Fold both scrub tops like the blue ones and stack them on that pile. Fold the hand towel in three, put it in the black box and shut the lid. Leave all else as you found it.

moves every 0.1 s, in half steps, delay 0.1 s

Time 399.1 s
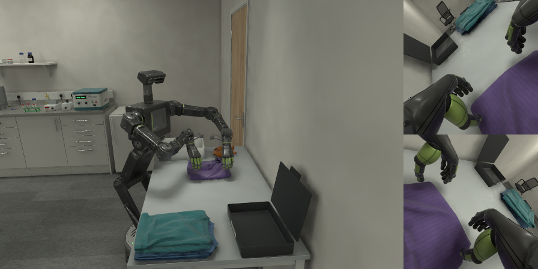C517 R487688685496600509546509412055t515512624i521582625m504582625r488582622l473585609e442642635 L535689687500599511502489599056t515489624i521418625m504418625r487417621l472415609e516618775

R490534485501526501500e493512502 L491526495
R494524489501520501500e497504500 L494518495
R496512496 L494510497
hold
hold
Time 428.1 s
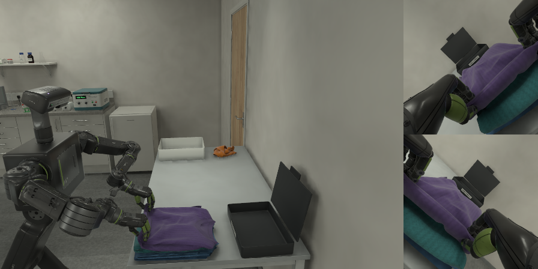C517 R435686501528596502594472522003t522530624i522549625m503545624r488548622l473549609e408612426 L431685551528596502404528507002t513470623i522453624m503452626r487452622l472451610e394637629

R497498500
hold
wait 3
R497498500499500501500t499537484 Lt506464484
R499498499499500504500t498533487i497483492m501495497r499503500l499503501 L499498501500500503500t506468487i497514493m502507495r500497500l499497500
R500496500500500508500t495514496i499503500m500512501r499515501l497514502 L499498501499500507500t503487496i499494500m501491499r500489501l498488501
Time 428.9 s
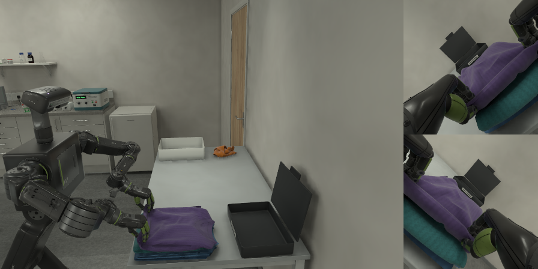C517 R434686501527596502594473522003t522530624i522549625m503545624r488548622l473549609e408613427 L431686551527596502404527507002t513470624i522453624m503452626r487452622l472451610e394637629

R500496500500500508500t494492500i500520501m500525501r499525502l498526501 L497498503499500510500t502509501i500475502m499475501r499471502l498475501
R499496501500500508500t494484501i500527500m500528502r500525501l500524500 L499498504500500508500t501517501i500473501m501476500r500472500l500474500
Rt495480501i499526498m502521499r501514499 L500498503500500506500t501521501i499478499m502480499
Rt498487500i499516498m501513499r501508498l502508499 Lt500512500i499486499m502488499l501491499
Rt499497500i499505500m501505499r501505499l501505499 Lt500503500i499494500m501494500l501495499
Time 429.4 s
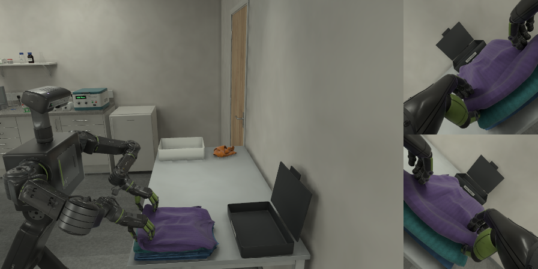C517 R434686501521598502595479522046t515515625i521577625m504576626r487574623l471576610e408610426 L431686552521598501402520507044t515484624i521425625m504426625r487422622l471423610e394635630

Ri500499501l501504499 Li500498500l501497499
Rr500502500
Rm500499500 Lt500499500
R499500499499500504500t500501500 L496498499499500504500
R496500499498498514500 L493496499499500513500
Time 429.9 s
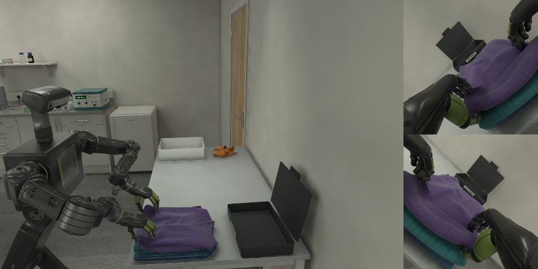C517 R434686501520598502595480522049t515515625i521578626m504579625r488579622l473581609e408610426 L430686552520598501402520507049t515485624i521422625m504421625r487421622l472419609e394635630

R493498499499498521500 L493496499499498521500
R490498499498500523500e503470503 L491496497498498523500e506492497
R487498499496500524500 L489496497498500523500e508482500
R483496500498500523500 L483496500499500524500
R480494501499500524500 L482496499499500524500
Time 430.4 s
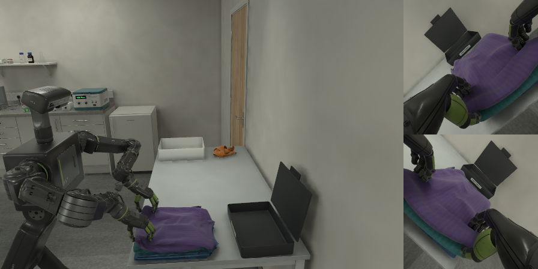C517 R431686501501600500597499523048t515515625i521578626m504578625r488579622l473581609e409605426 L428686551501600500400501506049t515485624i521422625m504421625r487421622l472419609e396633630

R480492498499500524500 L480494498498500523500
R483488498498500523500 L480488498498500523500
R484482499498500520500 L484480499498500520500
R489472500499500516500 L487472499499500516500
R492466500499500513500 L492466500500500511500
